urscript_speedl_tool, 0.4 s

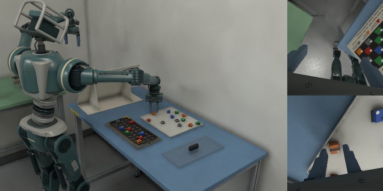R 72 873 1778, 1 100 0, 99 -1 -14, 32. L -500 502 2089, 0 100 0, 83 0 -56, 110. Base. Camera 910, 0 40 92, 100 0 0

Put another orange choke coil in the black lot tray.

speedl(in_tool([-0.001, -0.002, 0.023, 0.00, 0.00, 0.00]), a=5) # right
rq_move(218) # right
speedl(in_tool([0.000, 0.000, 0.000, 0.00, 0.00, 0.00]), a=5) # left
rq_move(0) # left
set_base([0.000, 0.000, 0.000])
